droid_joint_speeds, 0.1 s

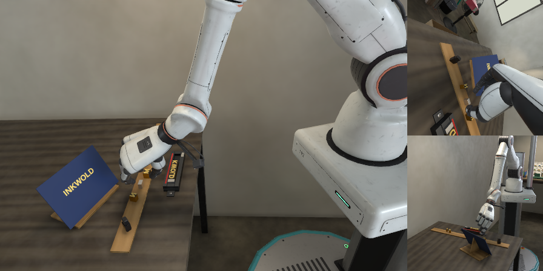R joints 25 37 125 3 -32 -29, 588 -247 70, 10 -45 -89, 99 15 3, 23, tips 22 35 177, 22 98 178, 9 62 105, -14 57 94, -30 55 85. Torso joints 583. Camera 541 451 663, -18 -81 -56, -97 25 -5

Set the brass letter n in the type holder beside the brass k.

[-0.36, 0.07, -0.16, 1.67, 0.02, -0.76, 0.83, 0.000, 0.000, 0.000, 0.000, 0.000, 0.000, 0.000, 0.000, 0.000, 0.000, 0.000, 0.000, 0.000, 0.000, 0.000, 0.000]
